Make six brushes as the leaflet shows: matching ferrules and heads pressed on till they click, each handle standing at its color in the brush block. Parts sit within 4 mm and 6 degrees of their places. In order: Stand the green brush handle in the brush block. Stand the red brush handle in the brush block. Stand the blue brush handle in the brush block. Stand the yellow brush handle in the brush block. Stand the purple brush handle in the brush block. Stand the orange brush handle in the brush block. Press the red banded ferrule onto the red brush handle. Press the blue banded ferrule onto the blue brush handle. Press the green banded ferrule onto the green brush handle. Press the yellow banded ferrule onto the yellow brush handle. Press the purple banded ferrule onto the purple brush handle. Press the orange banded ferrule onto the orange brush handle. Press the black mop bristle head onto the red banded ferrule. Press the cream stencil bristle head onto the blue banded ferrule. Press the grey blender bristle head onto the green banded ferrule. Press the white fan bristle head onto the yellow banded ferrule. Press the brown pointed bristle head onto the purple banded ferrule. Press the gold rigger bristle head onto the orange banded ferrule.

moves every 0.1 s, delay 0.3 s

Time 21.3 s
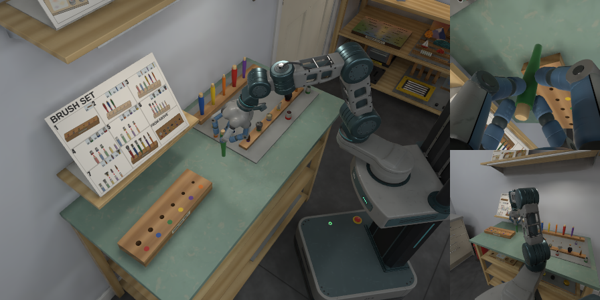C550 R500741475460592504475493403015t500488657i530500657m500523657r469500657e596670484

R503500530500505500500 B500500525
R503500529500505500500e503502512 B500500525
R503500530500506500500 B500500525
R503500529500506500500 B500500525
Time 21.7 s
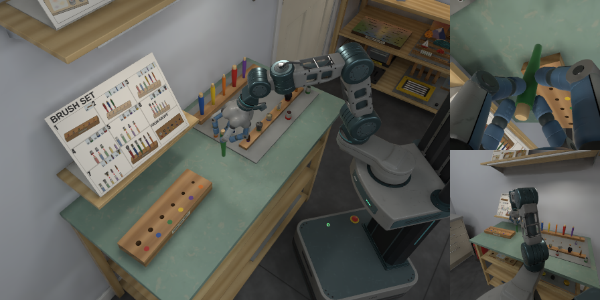C550 R500741475460592503475493403015t500488657i530500657m500523657r469500657e596670483

R502500529500505500500 B500500524
R503500528501505500500 B500500524
R503500530501505500500 B500500524
R503499528500505500500 B500500525
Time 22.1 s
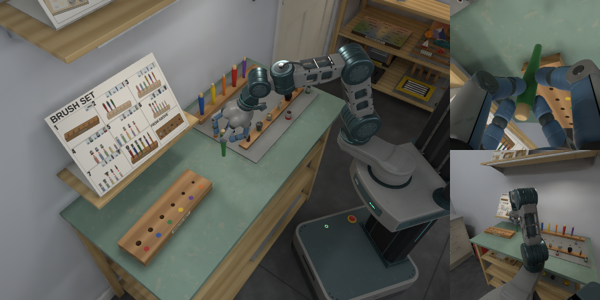C550 R500741475460592503475493404015t500488657i530500657m500523657r469500657e596671482

R503500527500505500500 B500500524
R503500529500505500500 B500500524
R503500529500505500500 B500500523
R502499528500505500500 B500500523
